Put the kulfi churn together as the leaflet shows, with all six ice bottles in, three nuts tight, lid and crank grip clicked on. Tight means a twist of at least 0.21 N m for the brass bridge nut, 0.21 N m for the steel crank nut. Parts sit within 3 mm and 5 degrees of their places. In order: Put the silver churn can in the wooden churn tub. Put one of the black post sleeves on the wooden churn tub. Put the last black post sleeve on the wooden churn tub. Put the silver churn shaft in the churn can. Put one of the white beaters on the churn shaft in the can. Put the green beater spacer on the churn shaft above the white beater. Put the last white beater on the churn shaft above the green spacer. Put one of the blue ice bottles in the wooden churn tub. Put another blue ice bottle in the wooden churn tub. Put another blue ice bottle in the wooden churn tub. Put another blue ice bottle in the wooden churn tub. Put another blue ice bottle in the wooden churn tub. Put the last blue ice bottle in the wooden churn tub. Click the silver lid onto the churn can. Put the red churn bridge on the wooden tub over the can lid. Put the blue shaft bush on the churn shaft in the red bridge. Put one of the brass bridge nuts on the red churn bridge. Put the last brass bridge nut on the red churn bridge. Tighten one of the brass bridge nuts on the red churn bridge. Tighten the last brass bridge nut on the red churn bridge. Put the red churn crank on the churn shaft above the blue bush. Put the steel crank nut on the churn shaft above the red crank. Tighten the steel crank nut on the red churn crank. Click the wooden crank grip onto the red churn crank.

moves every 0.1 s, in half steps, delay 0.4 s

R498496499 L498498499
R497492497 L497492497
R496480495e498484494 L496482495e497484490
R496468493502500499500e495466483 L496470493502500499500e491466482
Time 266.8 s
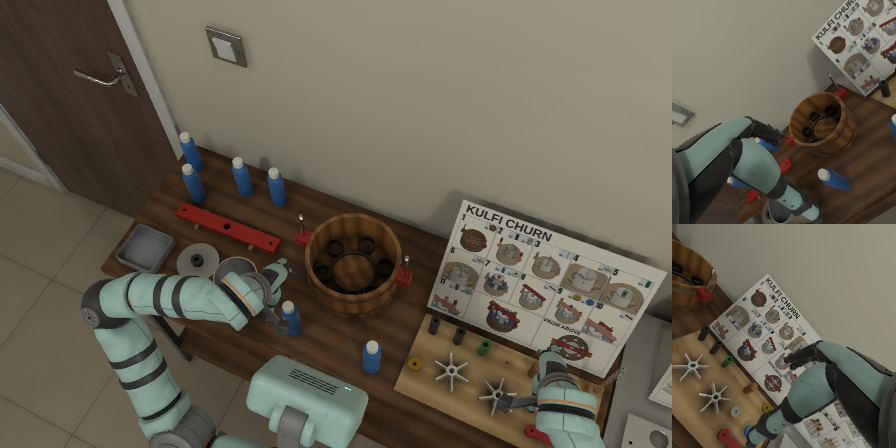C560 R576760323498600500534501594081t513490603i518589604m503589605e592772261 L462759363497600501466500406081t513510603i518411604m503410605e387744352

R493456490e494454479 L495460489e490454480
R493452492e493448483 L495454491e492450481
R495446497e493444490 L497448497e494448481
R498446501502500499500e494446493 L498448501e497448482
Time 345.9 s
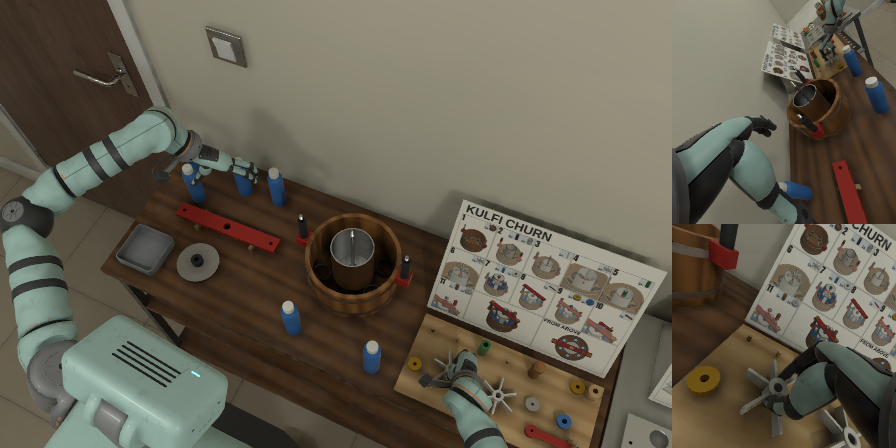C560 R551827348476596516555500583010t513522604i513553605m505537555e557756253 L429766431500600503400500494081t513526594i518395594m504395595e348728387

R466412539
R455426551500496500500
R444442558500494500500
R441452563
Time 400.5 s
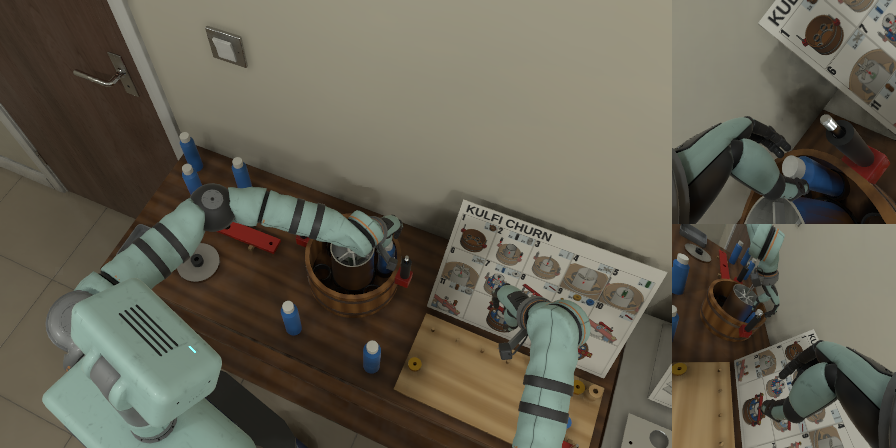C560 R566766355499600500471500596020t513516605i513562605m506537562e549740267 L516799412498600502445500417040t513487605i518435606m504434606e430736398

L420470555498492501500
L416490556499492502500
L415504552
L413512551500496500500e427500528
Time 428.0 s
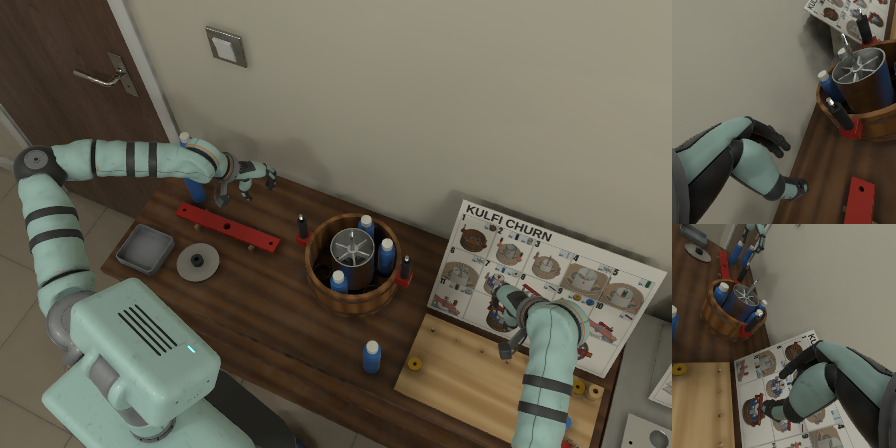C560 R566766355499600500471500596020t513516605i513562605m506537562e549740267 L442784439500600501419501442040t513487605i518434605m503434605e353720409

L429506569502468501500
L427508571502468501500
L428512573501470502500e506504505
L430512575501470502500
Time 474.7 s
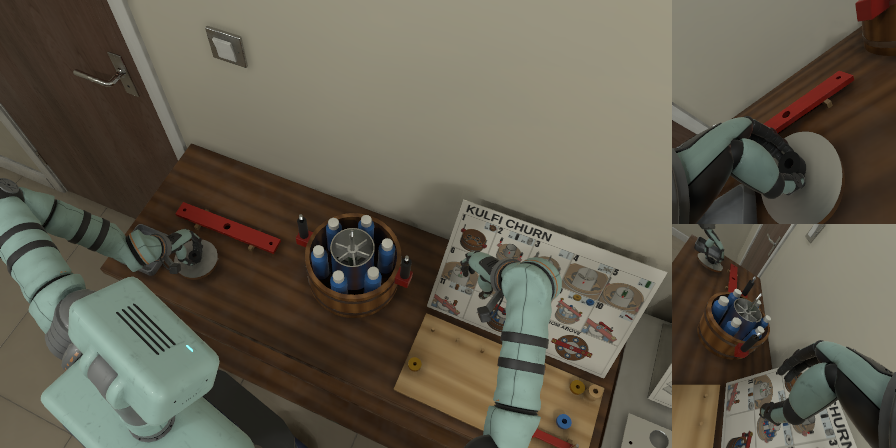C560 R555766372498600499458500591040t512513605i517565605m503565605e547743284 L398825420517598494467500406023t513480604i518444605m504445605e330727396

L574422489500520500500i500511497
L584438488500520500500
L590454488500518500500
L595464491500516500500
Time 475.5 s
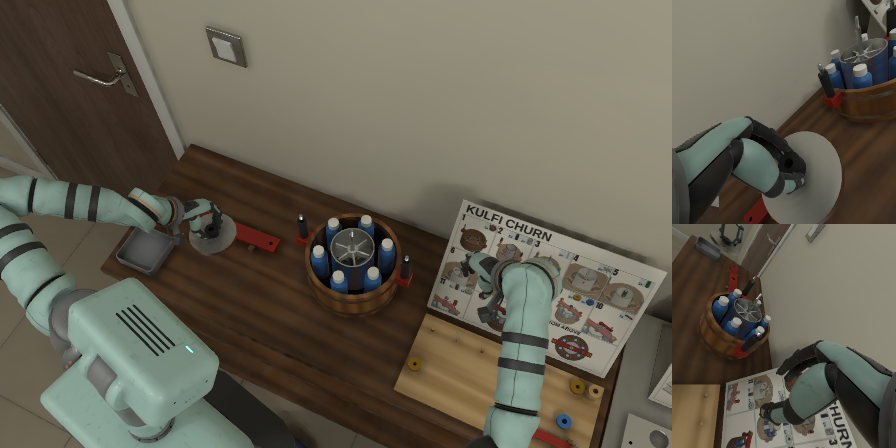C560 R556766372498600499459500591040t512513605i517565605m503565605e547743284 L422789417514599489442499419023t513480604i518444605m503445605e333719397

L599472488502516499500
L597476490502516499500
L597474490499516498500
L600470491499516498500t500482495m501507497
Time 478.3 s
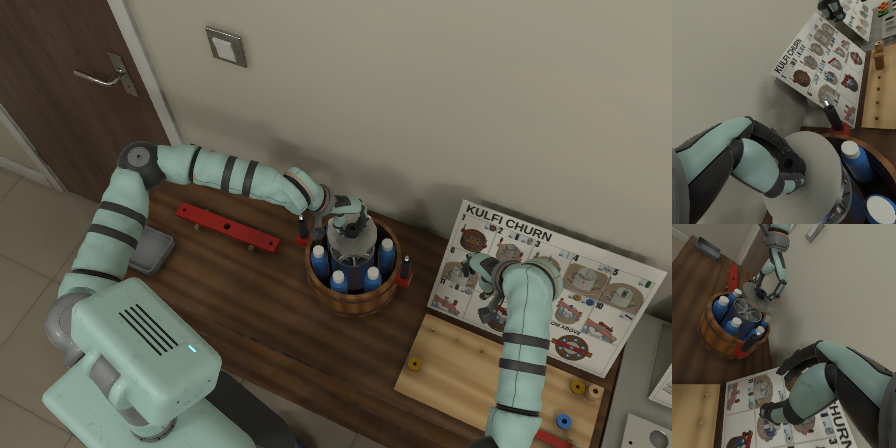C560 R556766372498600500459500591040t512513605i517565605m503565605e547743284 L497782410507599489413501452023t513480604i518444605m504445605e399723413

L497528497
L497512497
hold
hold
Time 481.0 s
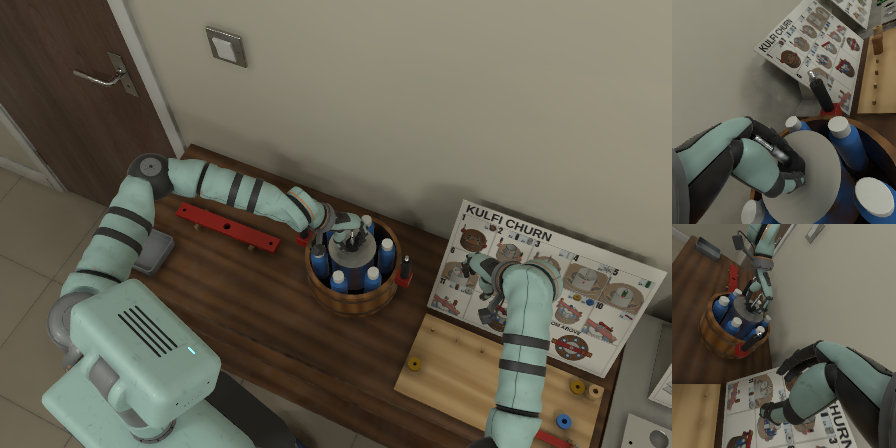C560 R556766371498600500459500591040t512513605i517565605m503565605e547743284 L496798410508599489413502452022t513479604i518444605m504445605e400733414

hold
Lt500490498i499508498m500504499
Lt500498500i500501500m500501500
Lt500501500i500499500m500499500
Lt500501500i500499500m500498500
Lt500502500i500499500m500498500
Lt500503500i500498500m500498500
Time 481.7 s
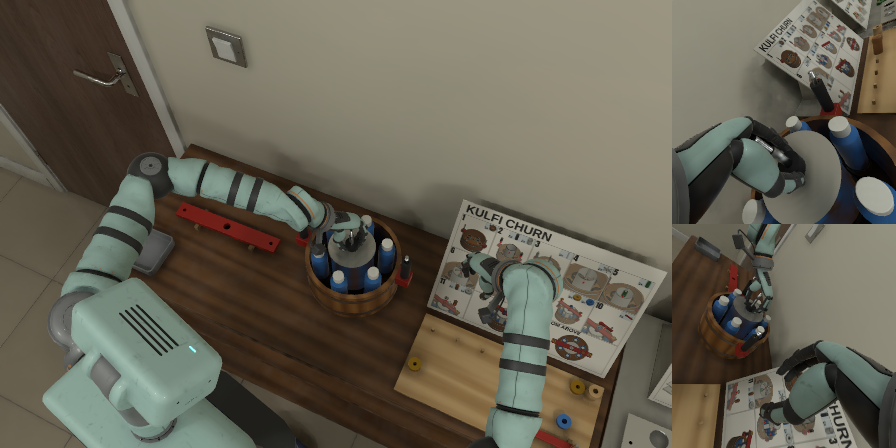C560 R556766371498600500458500591040t512513605i517565605m503565605e547743284 L496797410508599489413501452023t513480604i518443605m503444605e400733414

Lt500507500i500493500m500491500
Lt500512500i499486499m500485500
Lt499509500i499488499m500483499
Lt499506500i500494499m500485499
Li500499500
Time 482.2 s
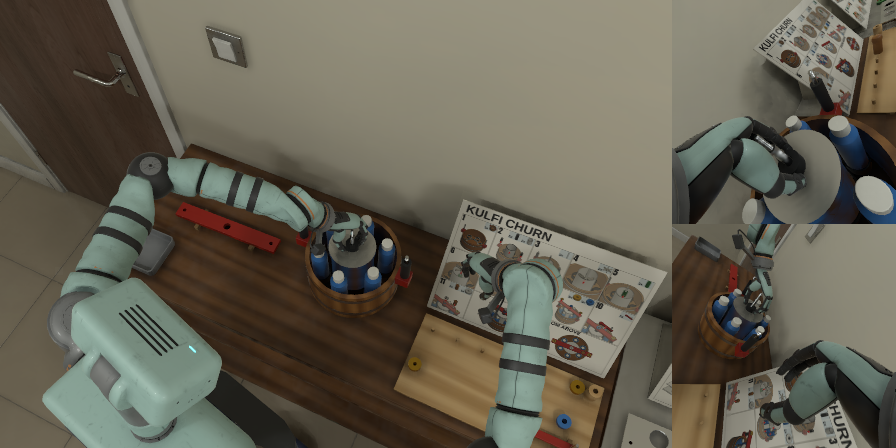C560 R556766371498600500458500591040t512513605i517565605m503565605e547743284 L496798410507599489413501452028t513482604i518440606m503442605e399733414

Lm500501501
Lm500505501
Li500501500m500506501
L499486498m500506500
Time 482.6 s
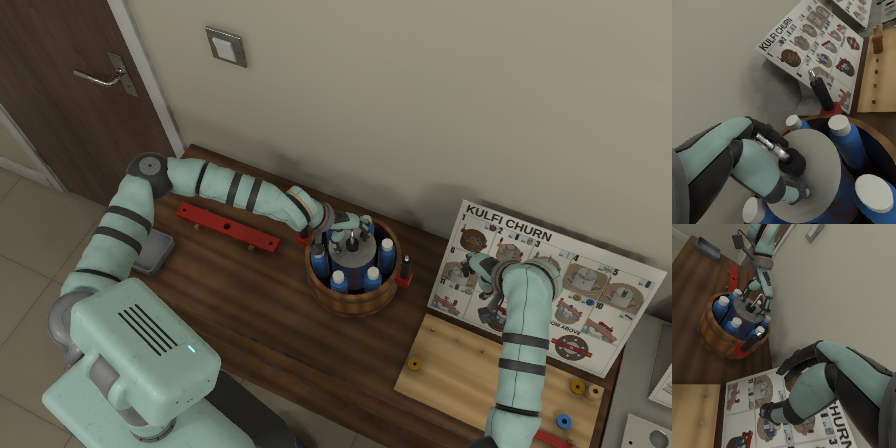C560 R556766372498600500458500591040t512513605i517565605m503565605e547743284 L496798410507599489413501451053t513492604i518427605m503425604e399733414

L500462500m500505500
L501438502m500502500
L499424498m500499500
L489420499500502500500m500499500
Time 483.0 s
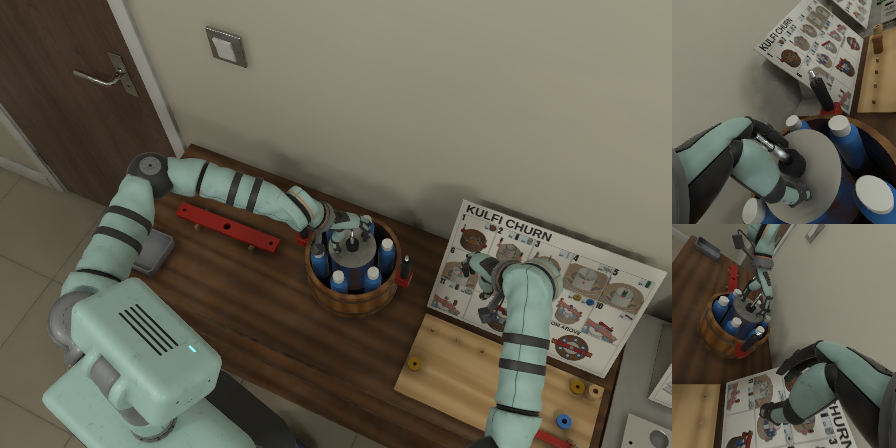C560 R556766372498600500458500591040t512513605i517565605m503565605e547743284 L496797410507599489413501451053t512493604i518428605m503426605e400732414

L469426507502508501500
L446442516505514503500e449468503
L424464525505518503500
L408480527505520503500
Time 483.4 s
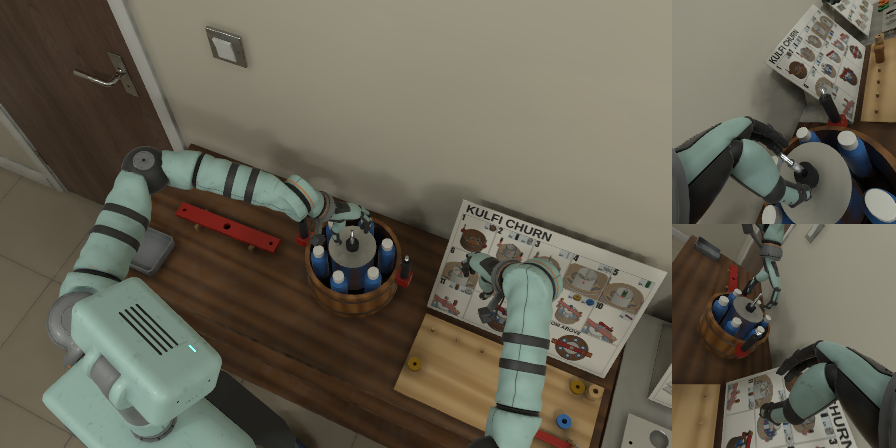C560 R556766372498600500458500591040t512513605i517565605m503565605e547743284 L496786411508599489413501451052t512493604i518429605m503429605e399726413

L405486526505522503500
L407486525505522503500
L406488528505520503500
L405490530505520503500
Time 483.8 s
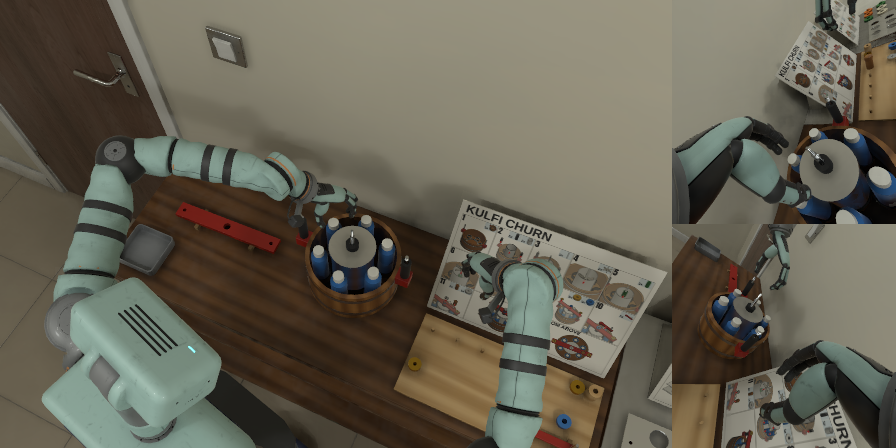C560 R556766371498600500459500591040t512513605i517565605m503565605e547743284 L483774415505600492408502461052t512493604i518429605m503429605e382719414

L406488528505520503500
L407484523506520505500
L405484524506520505500
L409488525503520503500
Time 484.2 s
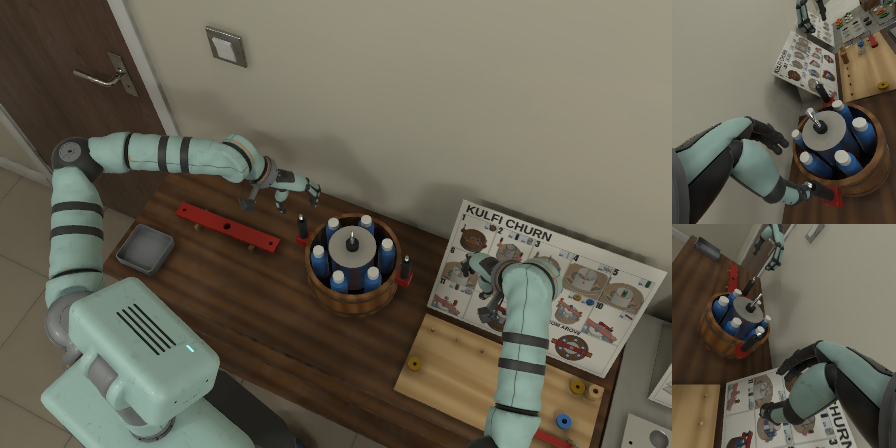C560 R556766372498600500459500591040t512513605i517565605m503565605e547743284 L465771420504600496403502475052t512493604i518429605m503429605e367720413

L419488524503518503500
L433490520503516503500
L450494515503510503500
L469496509502506501500
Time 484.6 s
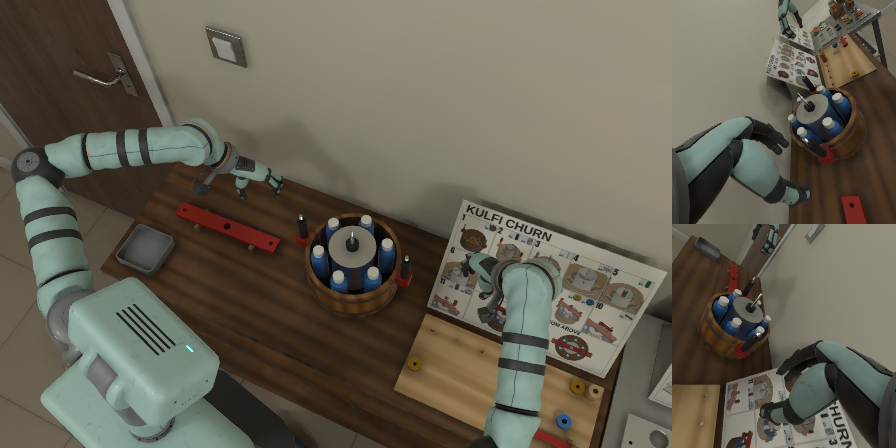C560 R556766372498600500458500591040t512513605i517565605m503565605e547743284 L445768426502600500401502490052t512493604i518429605m503429605e350720407

hold
L496498499
hold
L499498498
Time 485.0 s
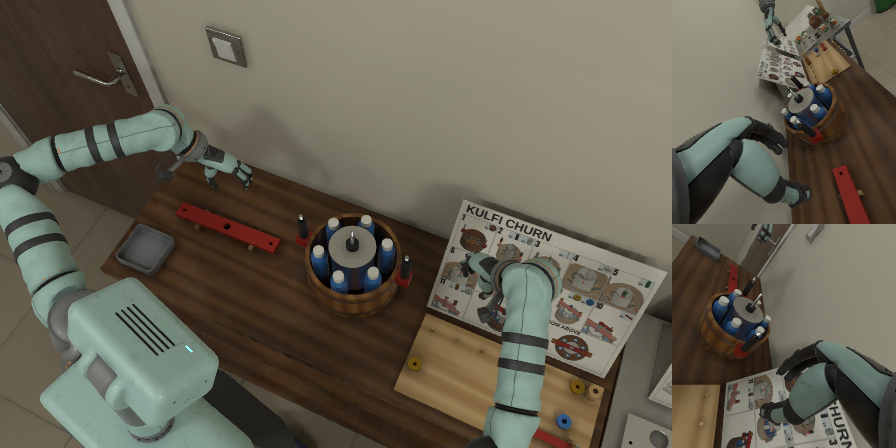C560 R555766372498600500459500591040t512513605i517565605m503565605e547743284 L430767431500600503400500501052t512493604i518429605m503429605e341719402

hold
hold
L501498498
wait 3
R499494498e500504506 L499494496e504500501
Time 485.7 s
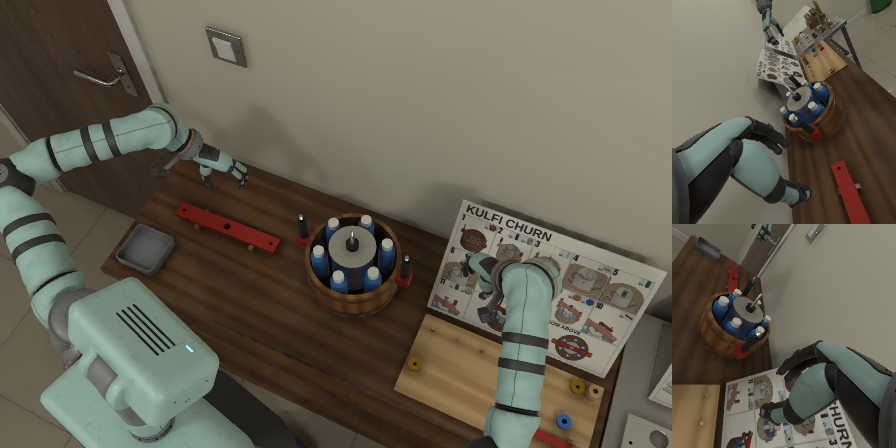C560 R556766372498600499458500591040t512513605i517565605m503565605e547743284 L429767432500600503400500502052t512493604i518429605m503429605e340719402

Re502508508 Le504506501
Re504512507 Le503516503
R499494498499500498500e506516507 Le503524503
Re509518508 Le503528503
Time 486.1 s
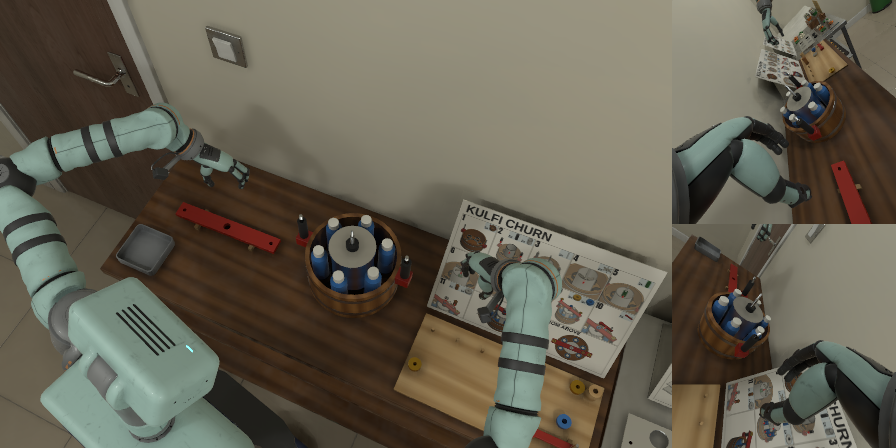C560 R556766372498600499458500591040t512513605i517565605m503565605e547743284 L429767432500600503400500502052t512493604i518429605m503429605e340719402

Re509520508 Le506532505
R499496498e507518508 Le506528505
Re506516507 L499496498e506524505
R497498497 Le506520507
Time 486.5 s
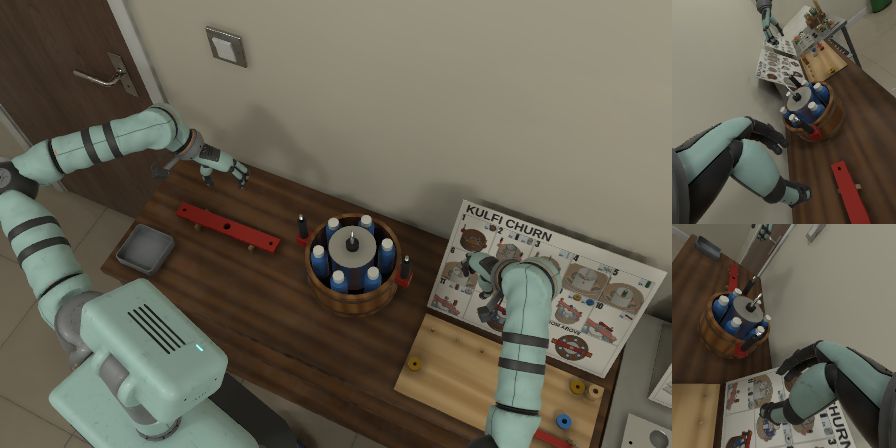C560 R556766372499600499459501591040t512513605i517565605m503565605e548745285 L429767432500600503400500502052t512493604i518429605m503429605e340722402

hold
hold
R499498496
hold
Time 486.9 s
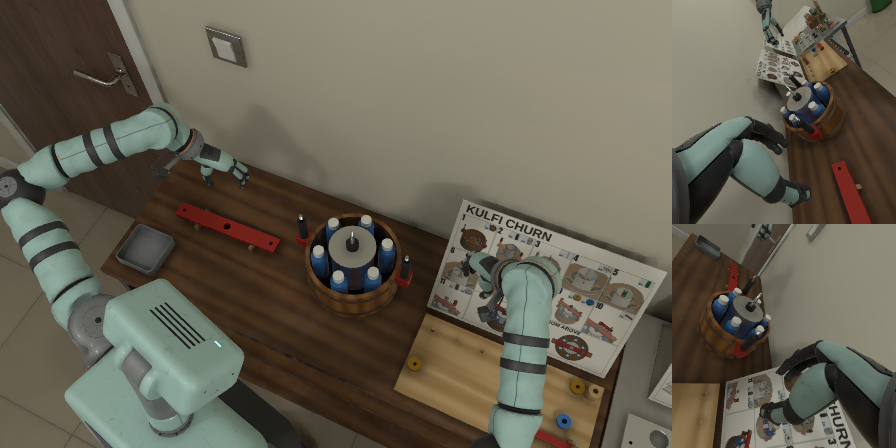C560 R556766372499600499459501591040t512513605i517565605m503565605e551750286 L429767432500600503400500502052t512493604i518429605m503429605e340729402

hold
L494514502500492500500t500503500i500497500m500497500
L486530508500482500500t500506500i500494500m500494500
L483542513500474500500
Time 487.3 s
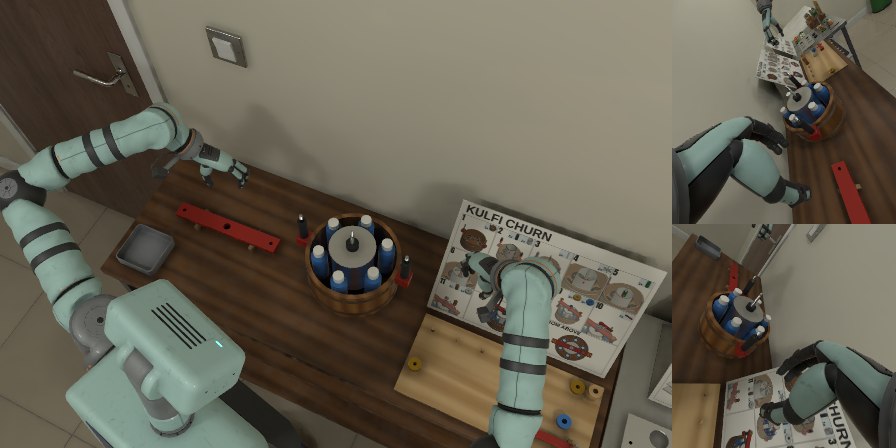C560 R556766372499600499459500591040t512513605i517565605m503565605e550750286 L429767432500600503400500502052t512493604i518429605m503429605e340729402

L482548516500468500500
L478552517500466500500
L478552517500466500500
L477552515500464500500
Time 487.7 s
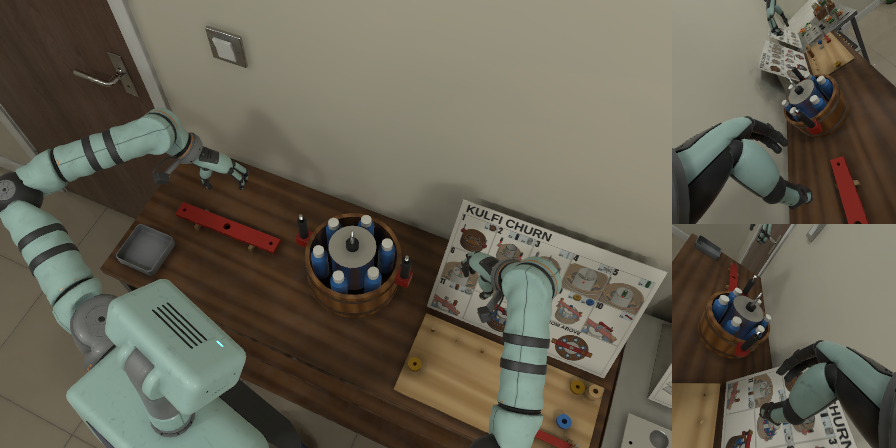C560 R556766372499600499459500591040t512513605i517565605m503565605e550750286 L427771433500600503400500493059t512497605i518425605m503425605e339730401

L478556511500464500500
L478556511502466499500
L479556513502466499500
L483556513501466502500
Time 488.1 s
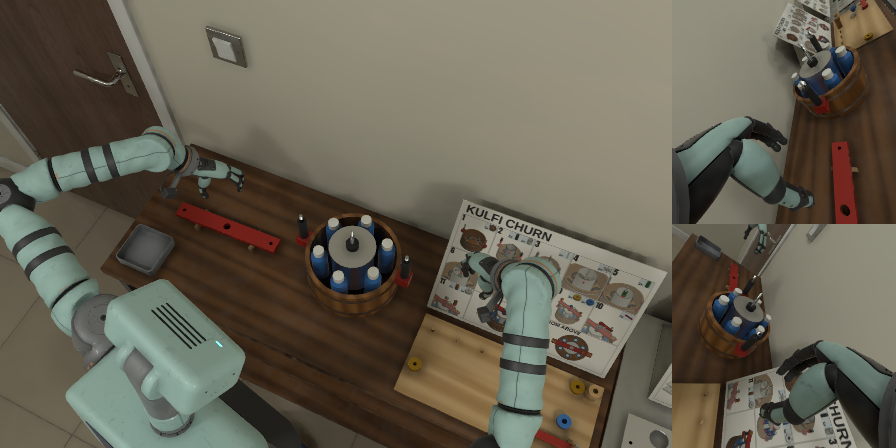C560 R556766372499600499459500591040t512513605i517565605m503565605e550750286 L423784438499600502406500467063t512499604i518423605m503423605e335730398

L487556514501464502500
L493556511502464499500
L493556506502466499500
L492558502500466500500
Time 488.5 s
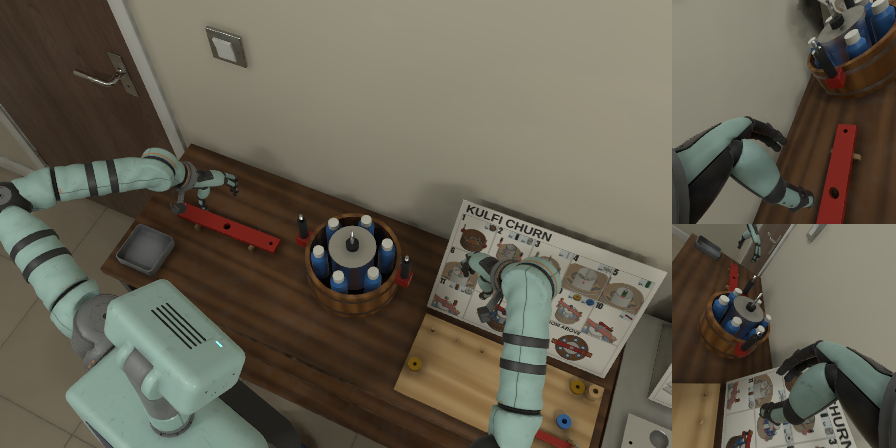C560 R556766372499600499459500591040t512513605i517565605m503565605e550750286 L418797441499600502418500443063t512499604i518423605m503423605e333732397

L492558500500464500500
L494556500502466501500
L498552501502472501500e528526525
L499540498502478499500e523524520
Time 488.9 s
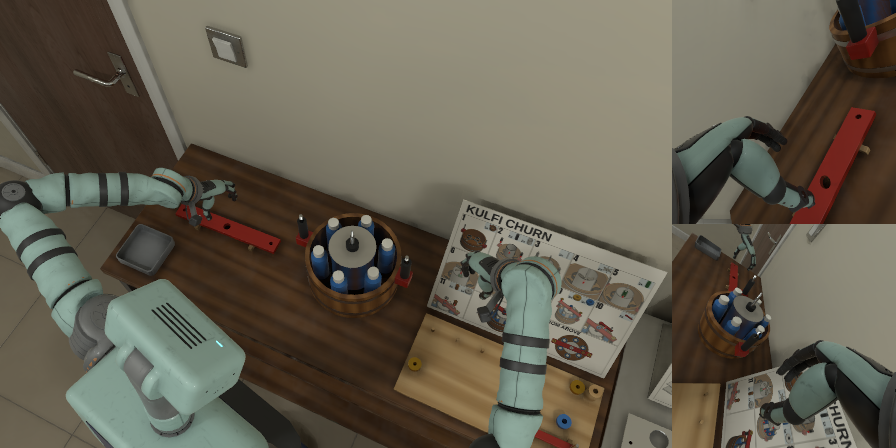C560 R556766372499600499459501591040t512513605i517565605m503565605e550750286 L416810443498600501436500423063t512499604i518423605m503423605e335735400

L499524498500484500500e514516513
L499510496500492500500e509508508
hold
hold
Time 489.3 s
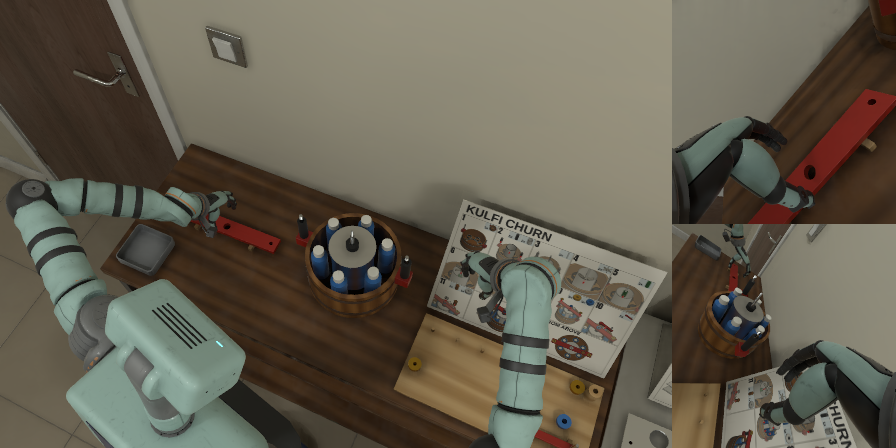C560 R556766372499600499459501591040t512513605i517565605m503565605e551750286 L415823444497600501455500411063t512499604i518423605m503423605e340741405

hold
L499516498t500497500i500504500m500503500
L501534498i500503500m500501500
L501534498t501491500i500507500m500503500
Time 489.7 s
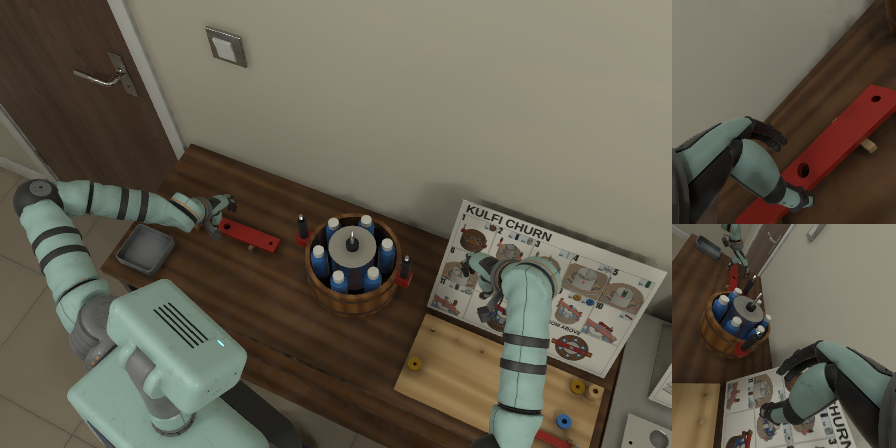C560 R556766372499600499459500591040t512513605i517565605m503565605e551750286 L415825443498600501460500408063t512499604i518423605m503423605e341743407

L501526498t500499500i500502500m500501500
L499514498t500493500i500506500m500504500
Lt500501500i500499500m500502500
L499496498
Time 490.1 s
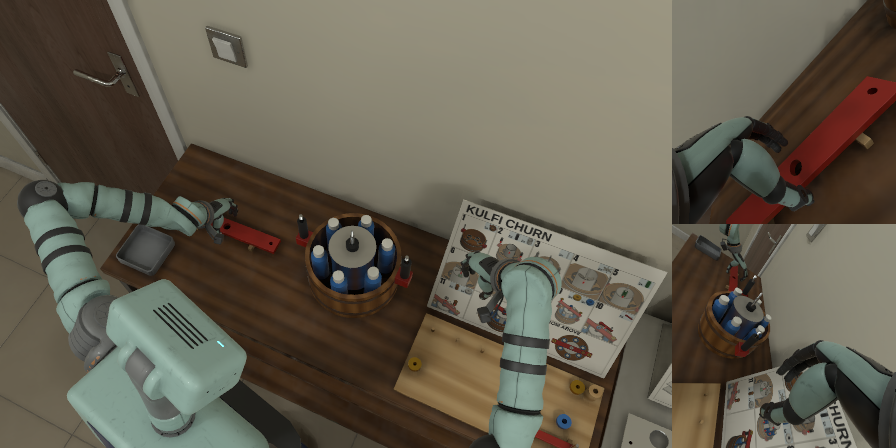C560 R556766372499600499459500591040t512513605i517565605m503565605e551750286 L415830443497600501460500408059t512497604i518426605m503424605e342746408

hold
hold
hold
Lt500495500i500506500m500505500
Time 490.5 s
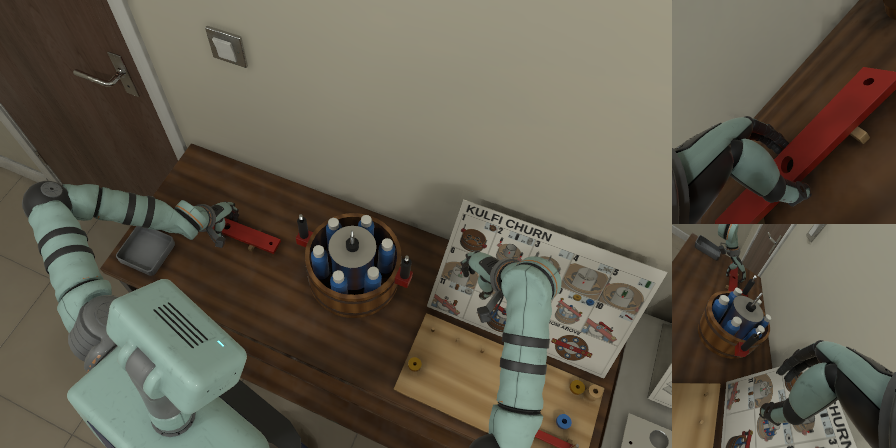C560 R556766372499600499459500591040t512513605i517565605m503565605e551750286 L415833443498600501460500408052t513493605i518429605m503427605e343748408

hold
Lm500505500
Lt500496500i500505500m500505500
Lt500496500i500505500m500505500
Lt500496500i500505500m500505500
Lt500496500i500502500m500505500
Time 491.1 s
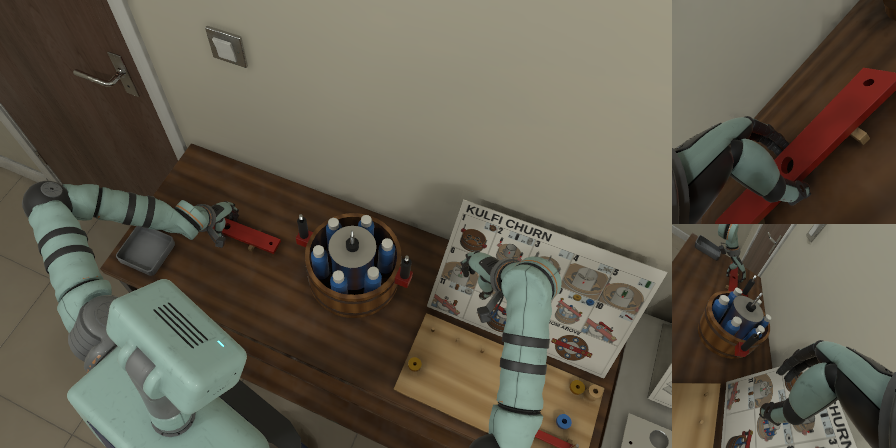C560 R556766372499600499459500591040t512513605i517565605m503565605e551750286 L415833443498600501460500408045t513490605i518433605m503431605e343748408

Lt500499500i500501500m500499500
Lt500490498i500506499m500502499
Lt501481496i500512498m500505498
Lt502476494i499516497m500508498
Li499516496m500508498
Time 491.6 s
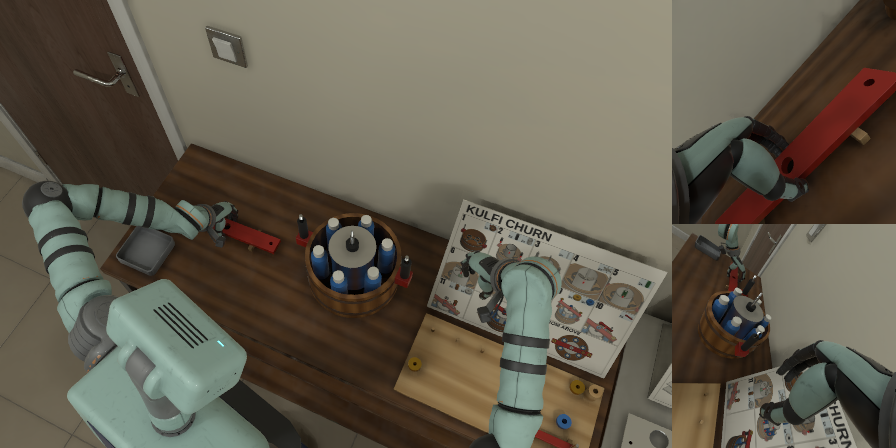C560 R556766372499600499459501591040t512513605i517565605m503565605e551750286 L415833443498600501460500408037t513486605i518437605m503436605e343748408

Lt502476494i499517496m500510498
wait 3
L497478497
L497454497
L501428496
R499496496 L503406495
L501392496
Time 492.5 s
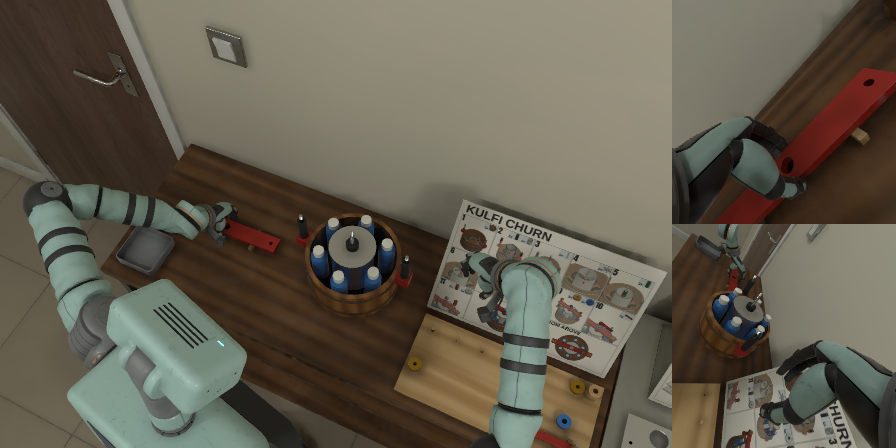C560 R556766372499600499459501591040t512513605i517565605m503565605e551750286 L415833443498600501460500408034t513485605i517438605m503438605e343748408

L499388496
L505386494
L514388492
L531394487
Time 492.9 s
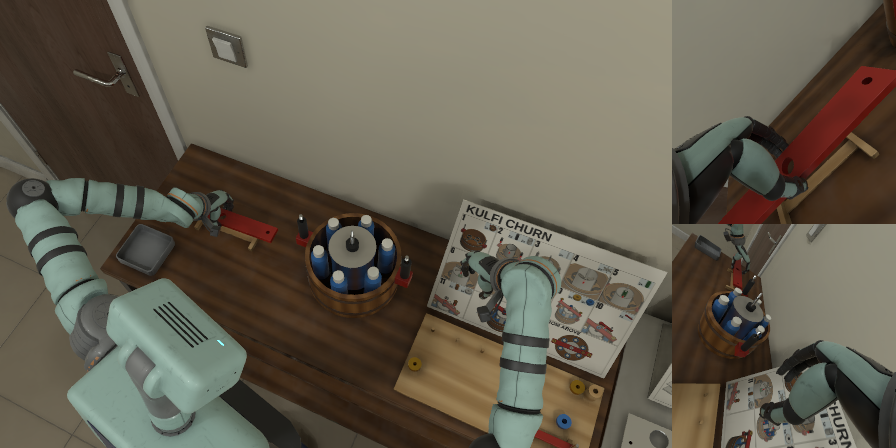C560 R556766372499600499459501591040t512513605i517565605m503565605e551750286 L415817443498600501460500408034t513485605i517438605m503438605e340741405

L552406478
L573426470e559490539
L586444466
L593462462500502500500
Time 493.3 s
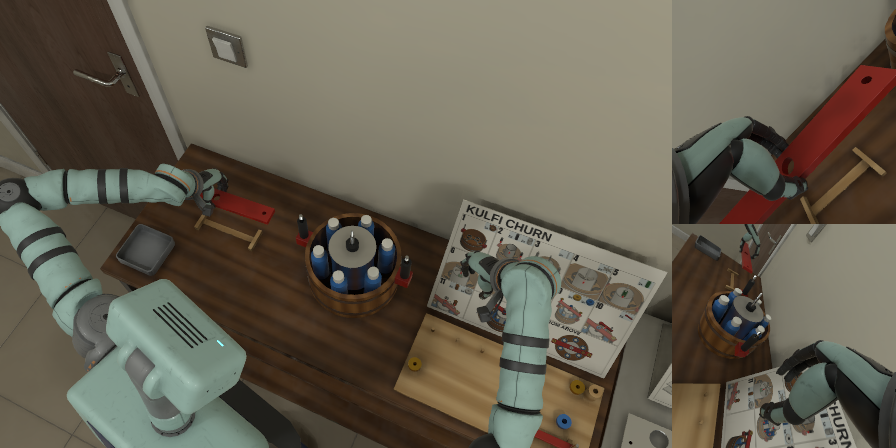C560 R556766372499600499459501591040t512513605i517565605m503565605e551750286 L417793442498600501460500408034t513485605i517439605m503438605e336733400

L598476459
L599484454
L598486452
L599482454
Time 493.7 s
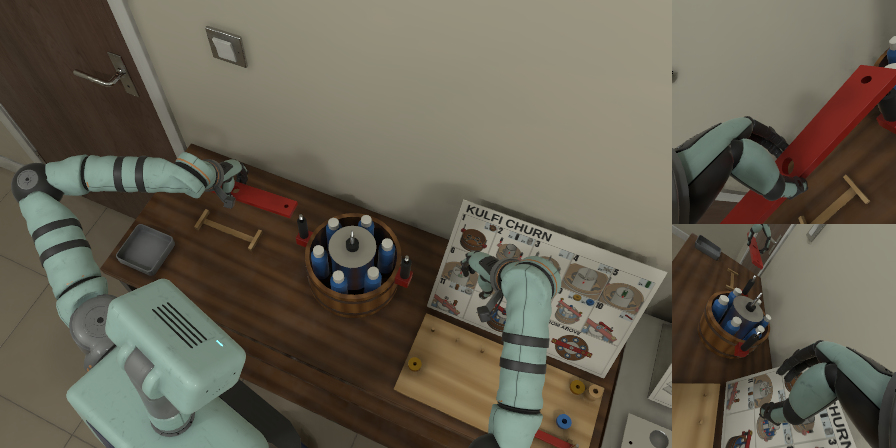C560 R556766372499600499459501591040t512513605i517565605m503565605e551750286 L434779436497600501460500408034t513485605i517439605m503438605e347731407

L598480459
L596482459t501475493m501508498
L594484458
L592486458
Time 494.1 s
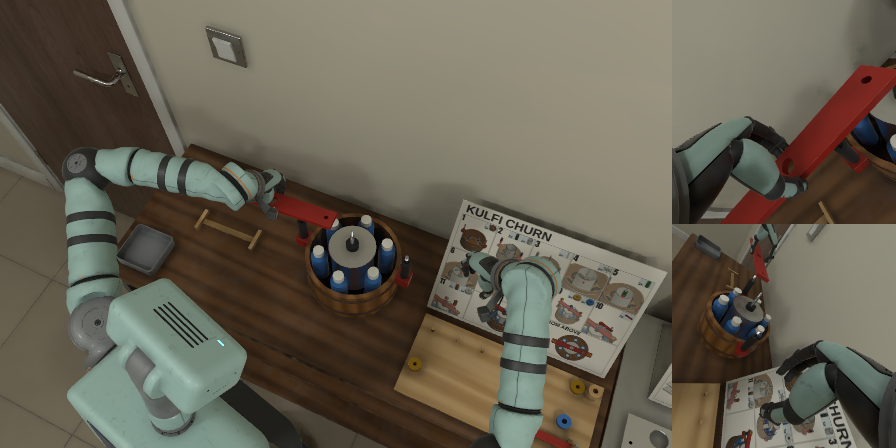C560 R556766372499600499459501591040t512513605i517565605m503565605e551750286 L456777426497600501460499409034t513485605i517439605m503438605e369730415

L593490460
L585504464
L573520470499502498500
L541532482
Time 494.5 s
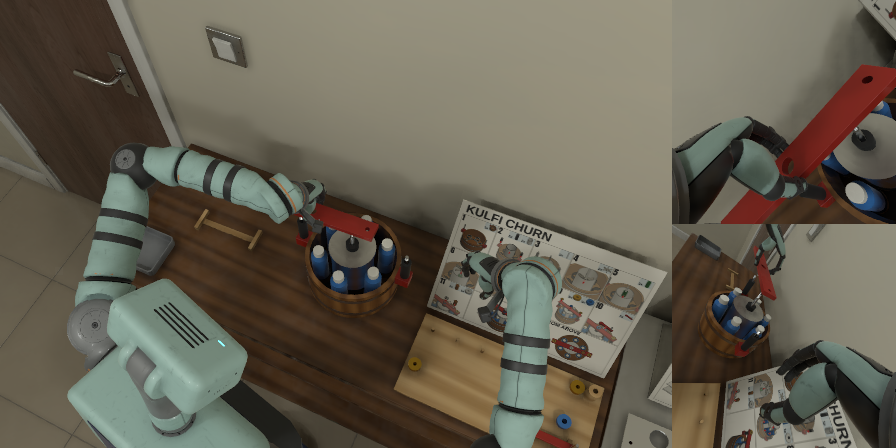C560 R556766372499600499459501591040t512513605i517565605m503565605e551750286 L478774417497600501460499409034t513485604i517438605m504438605e393727415

L508536493
L494522500
hold
L496496499
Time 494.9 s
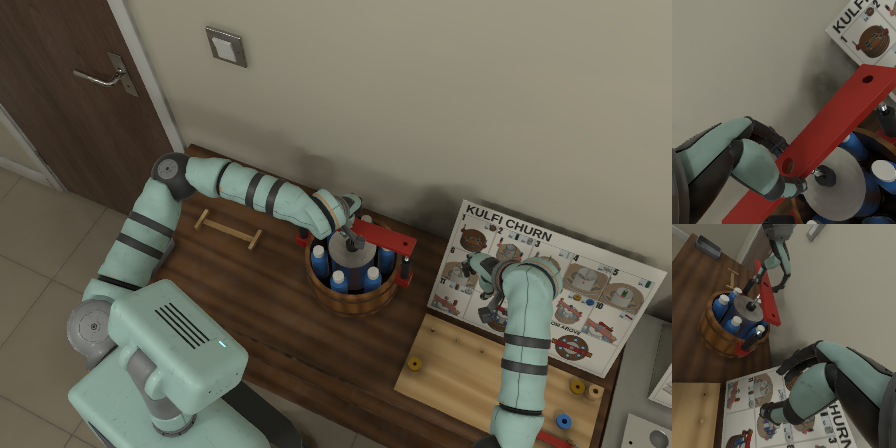C560 R556766372499600499459500591040t512513605i517565605m503565605e551750286 L497777410496600500459499409034t512485604i517438605m504438606e413728410

hold
L498496499
L496500501503500503500
L496504501506500507500
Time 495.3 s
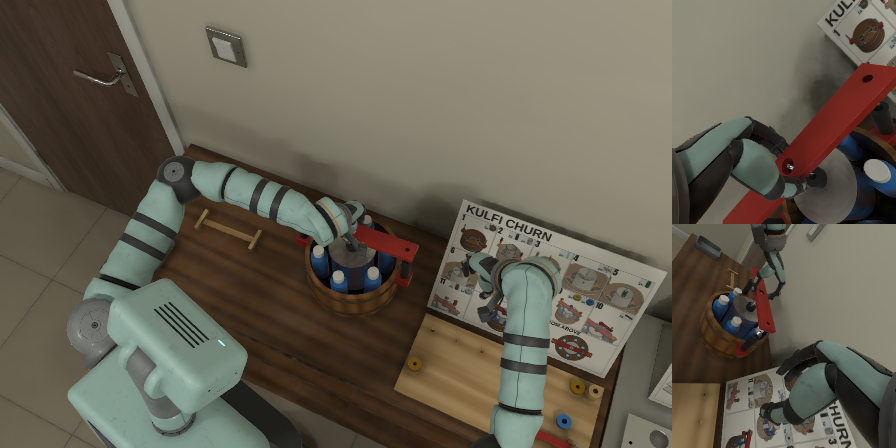C560 R556766372499600499458500591040t512513605i517565605m503565605e551750286 L497782410497600500459499409034t512485604i517438605m504438606e415731410

L498506499506500507500
L498506499504500505500
L498506501503500503500
L498508501
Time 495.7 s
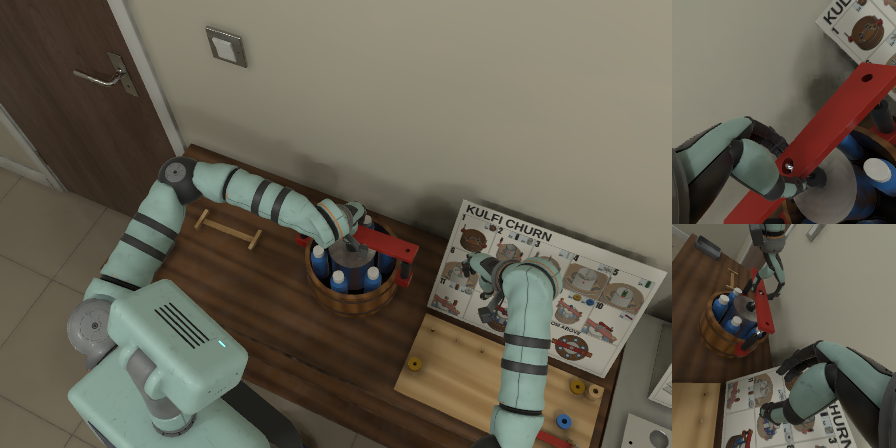C560 R556766372499600499459500591040t512513605i517565605m503565605e551750286 L497783410496600502459500409034t512485604i517438605m504438606e415732410

L498508501501498502500
L498506499
L498506499500500500500
L498506499
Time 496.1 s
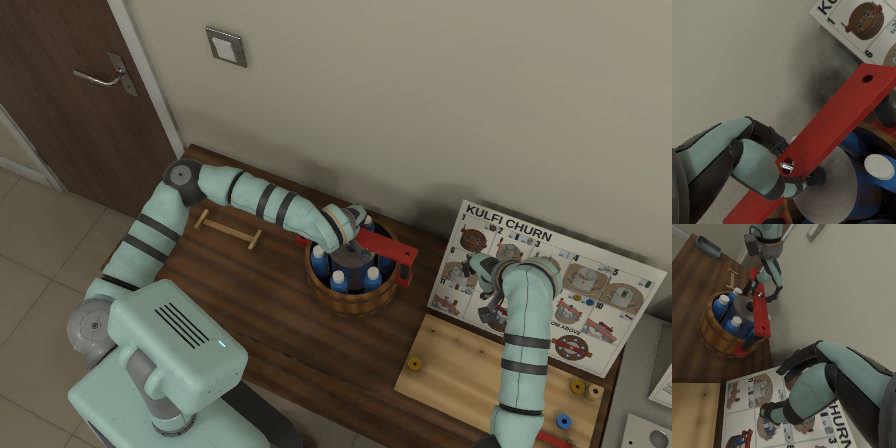C560 R556766372499600499459500591040t512513605i517565605m503565605e551750286 L497785410492600505459501409034t512485604i517438605m504438606e417732409

L496506499
L496506499
L496504499
L498504499t503475494i500516496m499509497
